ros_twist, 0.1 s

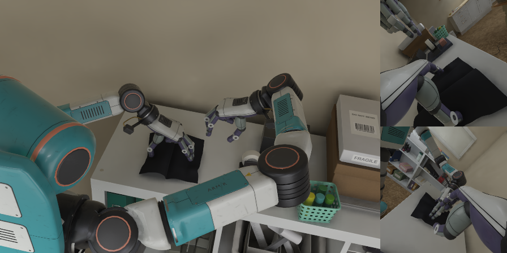R 494 -331 153, 0 21 -98, 0 98 21, 46, tips 15 17 122, 24 77 123, 6 78 123, -8 32 78, -18 32 70. L 515 -199 19, 0 -14 -99, -3 99 -14, 93, tips 19 15 117, 24 -103 119, 6 -105 123, -9 -31 78, -18 -32 70. Camera -514 -384 1004, 76 10 -64, 20 -98 8

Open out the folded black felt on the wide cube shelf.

right_twist: {linear: {x: 0.000, y: 0.000, z: 0.000}, angular: {x: 0.00, y: 0.00, z: 0.00}}
right_gripper: {position: 0.046}
right_thumb: {thumb_x: 0.000, thumb_y: 0.000, thumb_z: 0.000}
right_index: {index_x: 0.000, index_y: 0.000, index_z: 0.000}
right_middle: {middle_x: 0.000, middle_y: 0.000, middle_z: 0.000}
right_ring: {ring_x: 0.000, ring_y: 0.000, ring_z: 0.000}
right_little: {little_x: 0.000, little_y: 0.000, little_z: 0.000}
left_twist: {linear: {x: -0.002, y: -0.013, z: 0.003}, angular: {x: 0.10, y: 0.00, z: -0.01}}
left_gripper: {position: 0.093}
left_thumb: {thumb_x: 0.010, thumb_y: 0.010, thumb_z: 0.001}
left_index: {index_x: 0.000, index_y: 0.000, index_z: 0.000}
left_middle: {middle_x: 0.000, middle_y: 0.000, middle_z: 0.000}
left_ring: {ring_x: 0.000, ring_y: 0.000, ring_z: 0.000}
left_little: {little_x: 0.000, little_y: 0.000, little_z: 0.000}
